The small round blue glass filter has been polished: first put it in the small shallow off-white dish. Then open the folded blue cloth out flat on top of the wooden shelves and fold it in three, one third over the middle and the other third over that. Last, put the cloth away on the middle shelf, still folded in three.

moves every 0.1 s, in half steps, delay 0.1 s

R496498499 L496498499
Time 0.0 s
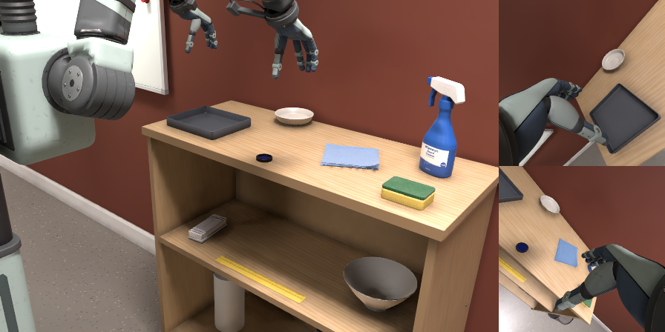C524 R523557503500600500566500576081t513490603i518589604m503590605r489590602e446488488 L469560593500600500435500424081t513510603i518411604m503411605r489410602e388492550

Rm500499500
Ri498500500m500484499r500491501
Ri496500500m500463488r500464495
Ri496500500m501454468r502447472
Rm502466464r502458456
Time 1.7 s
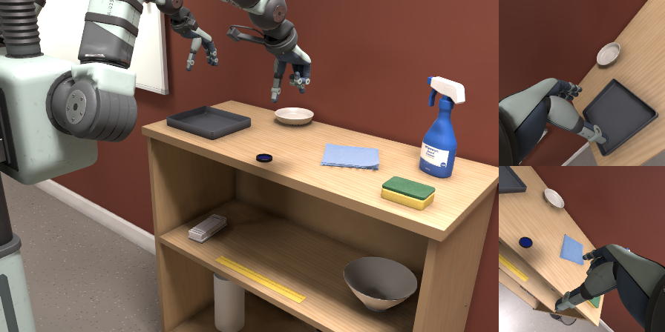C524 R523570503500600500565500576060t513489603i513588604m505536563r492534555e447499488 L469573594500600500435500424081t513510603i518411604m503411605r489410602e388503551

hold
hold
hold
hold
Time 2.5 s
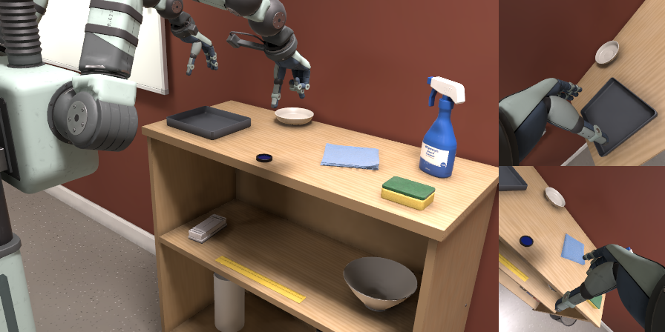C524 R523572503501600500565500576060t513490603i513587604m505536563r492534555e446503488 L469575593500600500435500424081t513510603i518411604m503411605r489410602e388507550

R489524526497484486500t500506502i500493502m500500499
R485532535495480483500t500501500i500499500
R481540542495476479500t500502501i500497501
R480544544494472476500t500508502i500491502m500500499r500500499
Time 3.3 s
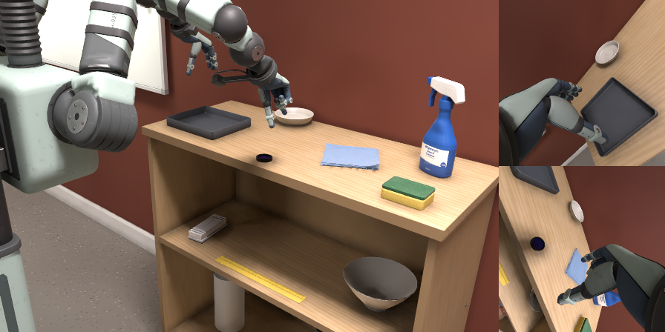C524 R518588518529596497536492593049t513497605i513581606m506536562r492534556e443507496 L469575594500600500435500424081t513510603i518411604m503411605r489410602e388507550

R481544546494472476500t500498499i500502499r501500500e512504507
R482546544494472476500t500507500i500496500m500500499r500500499e521504501
R482546544494472476500t500499499i500502499m499500500r500500501e529504498
R480546544496472477500t500501499i500499499e534506500
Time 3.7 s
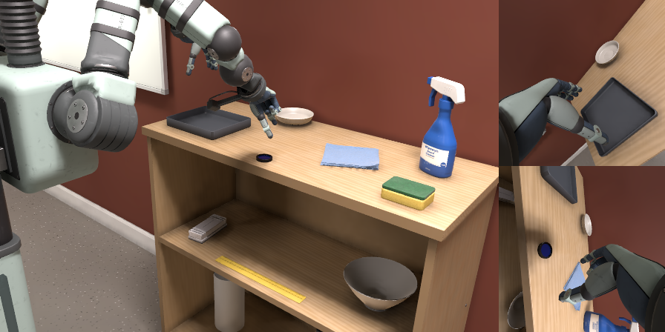C524 R515596527543590499518492598044t513501605i513578606m505536562r492534555e445507497 L469575594500600500435500424081t513510603i518411604m503411605r489410602e388507550

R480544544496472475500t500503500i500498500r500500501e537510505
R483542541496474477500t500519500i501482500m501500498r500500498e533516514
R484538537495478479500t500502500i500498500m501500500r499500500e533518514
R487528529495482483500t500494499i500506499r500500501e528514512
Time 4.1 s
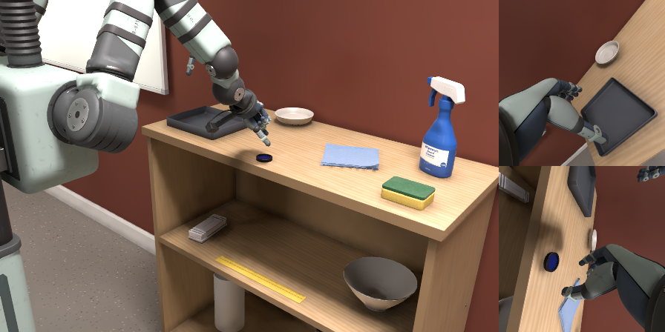C524 R512606537559581507495496600027t513512605i513567606m505536561r492534554e452509498 L469575593500600500435500424081t513510603i518411604m503411605r489410602e388507550

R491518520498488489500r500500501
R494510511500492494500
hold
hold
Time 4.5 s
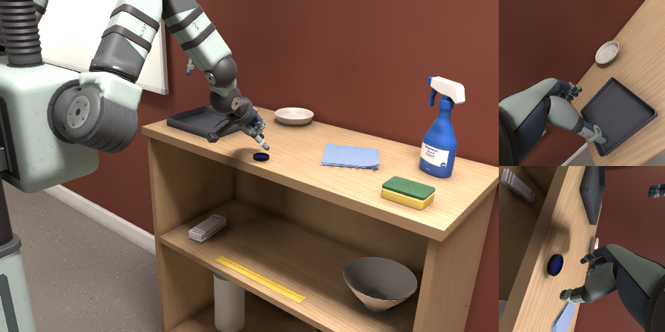C524 R511610541564576511486498599041t513502604i513576605m506536562r492534556e455511500 L469575594500600500435500424081t513510603i518411604m503411605r489410602e388507550

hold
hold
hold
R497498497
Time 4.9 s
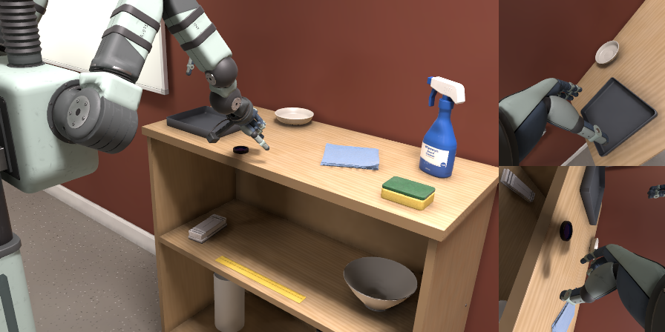C524 R511610541564576511486498599042t513502604i513576605m506536562r492534556e456511500 L469575594500600500435500424081t513510603i518411604m503411605r489410602e388507550

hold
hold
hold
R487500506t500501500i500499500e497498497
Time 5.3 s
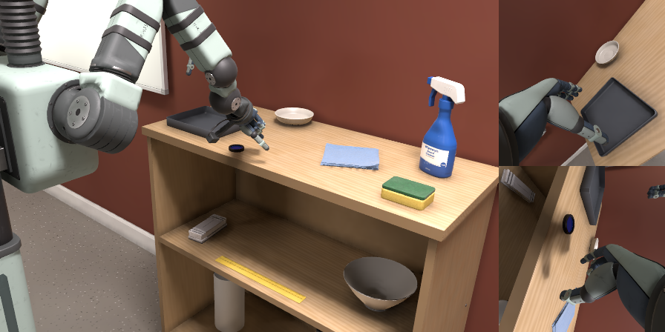C524 R511610541564576511486498599042t513502604i513576605m506536562r492534556e456511500 L469575594500600500435500424081t513510603i518411604m503411605r489410602e388507550

R477502517498498499500t500502500i500498500e496496494
R461504532e491496497
R448506543500496500500e489496502
R440508548500496500500e488500509
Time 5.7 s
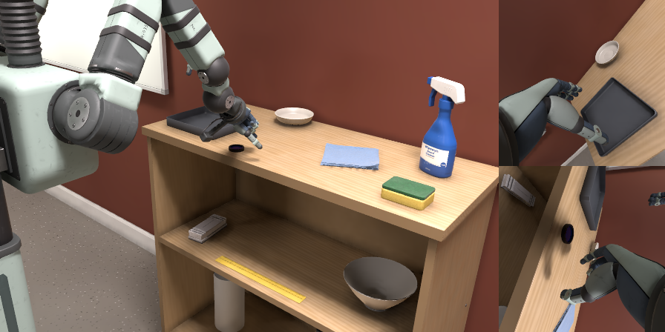C524 R505611545563577511485498599039t513504604i513575605m506536562r492534556e455510498 L469575593500600500435500424081t513510603i518411604m503411605r489410602e388507550

R442512547e492504510
R451516540500498500500e502510513
R462520529e507514515
R474516518e510512512
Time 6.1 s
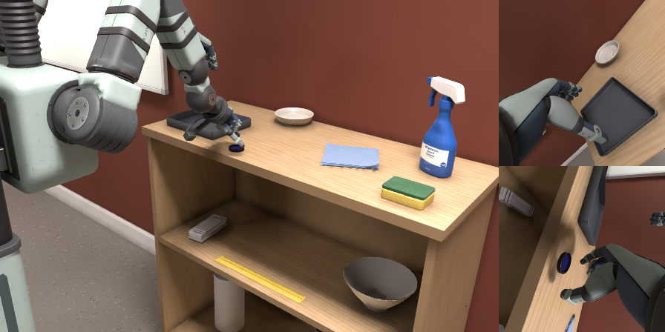C524 R495614554563577512483499599039t513504604i513575605m506536562r492534556e453511500 L469575594500600500435500424081t513510603i518411604m503411605r489410602e388507550

R485510512e512510509
R492504504
hold
hold
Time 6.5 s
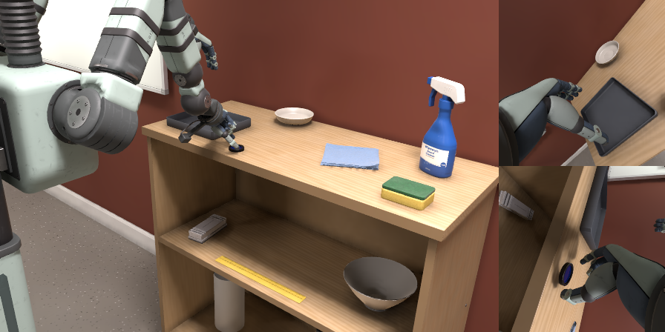C524 R492616557563577512483498598039t513504604i513575605m506536562r492534556e454513502 L469575594500600500435500424081t513510603i518411604m503411605r489410602e388507550

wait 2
R500502500
R502506501
R503508499
R503510499
